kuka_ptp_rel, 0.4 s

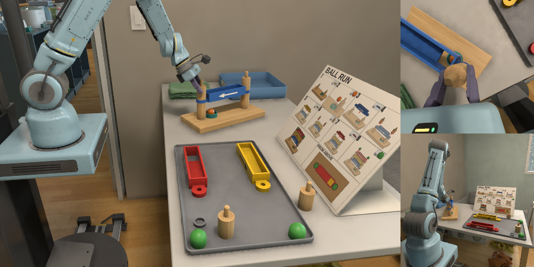R joints -7 31 25 121 107 -43 133, 542 152 149, 53 -21 -83, -36 -93 0, 34. Torso joints 516. Base. Camera 403 -910 496, 12 89 -44, 99 -13 0

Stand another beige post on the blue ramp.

PTP_REL {A1 -0.05, A2 0.03, A3 -0.05, A4 0.00, A5 -0.08, A6 -0.03, A7 0.11}
GRIP(44.8)
